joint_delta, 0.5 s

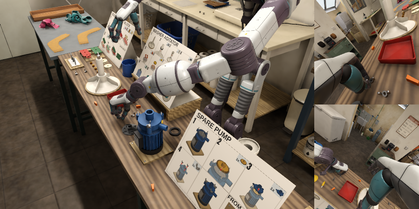R joints 80 61 -60 126 -124 85 -121, 618 -236 372, 0 0 -100, 100 0 0, 119, tips 21 -13 152, 30 130 154, 6 130 155. L joints 85 19 -106 71 73 -23 12, 786 -88 22, 5 -6 -100, -64 77 -8, 0, tips 21 -46 153, 25 -70 155, 9 -55 81. Torso joints 551. Base. Camera 1249 901 879, -47 -66 -59, -81 59 -2

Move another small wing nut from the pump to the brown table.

L500500500500500500500514t501515500i499491500m500501509 B500500500
